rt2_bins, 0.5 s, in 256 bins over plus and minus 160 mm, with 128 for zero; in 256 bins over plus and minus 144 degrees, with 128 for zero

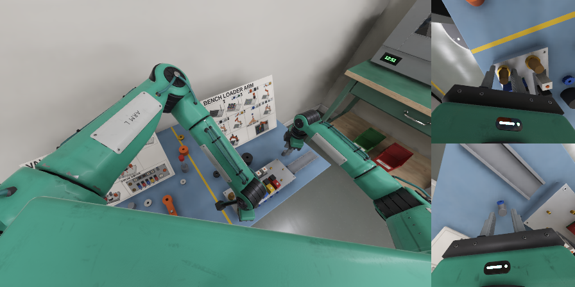R 619 -289 54, 0 0 -100, -100 6 0, 36. L 298 -70 47, 0 0 -100, 98 19 0, 36. Base. Camera 129 8 715, 58 8 -81, 14 -99 0

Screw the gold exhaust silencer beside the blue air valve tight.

0 128 128 128 128 128 128 173 128 128 127 128 128 177 177 128 128 128
